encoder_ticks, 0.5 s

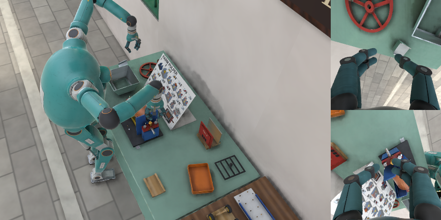R joints 132 100 -115 118 109 -82 -126, 377 -362 263, 0 0 -100, -96 27 0, 26, tips 0 -22 146, 12 22 147, -12 21 147. L joints 117 90 -115 117 -78 67 -112, 403 342 168, 0 0 -100, -90 -43 0, 39, tips 0 29 145, 12 -28 147, -12 -28 147. Torso joints 468. Base. Camera 96 -1352 1581, 20 60 -77, 96 -28 4
3550,3180,741,3391,3291,1110,611,26,0,-22,146,12,22,147,-12,21,147,3385,3074,736,3379,1162,2809,779,39,0,29,145,12,-28,147,-12,-28,147,468,0,0,2048

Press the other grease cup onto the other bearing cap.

3549,3178,740,3388,3292,1111,609,27,0,-22,146,12,22,147,-12,21,147,3376,3015,749,3324,1184,2805,848,37,0,27,144,12,-25,146,-12,-26,146,468,1,2,2047
